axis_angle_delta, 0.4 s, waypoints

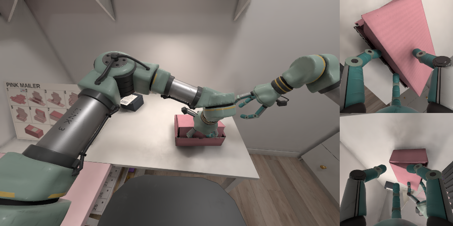R 529 -301 182, 26 42 -87, -81 59 4, 52, tips 0 -34 147, 30 17 146, -30 17 146. L 457 -117 107, 39 2 -92, 92 5 39, 77, tips 0 48 147, 39 -23 147, -39 -23 146. Base. Camera 109 1 518, 75 4 -67, 5 -100 0

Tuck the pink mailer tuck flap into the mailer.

right position: 0.0 0.0 0.0; gripper: 5.2; thumb: 0.0 0.0 0.0; index: 0.0 0.1 0.0; middle: 0.0 0.0 0.0
left position: -0.7 0.0 0.0; rotation: -0.05 1.00 -0.01 15.3; gripper: 8.2; thumb: 0.0 0.2 0.0; index: 0.4 -0.2 0.0; middle: -0.4 -0.1 0.0
base: 0.0 0.0 0.0
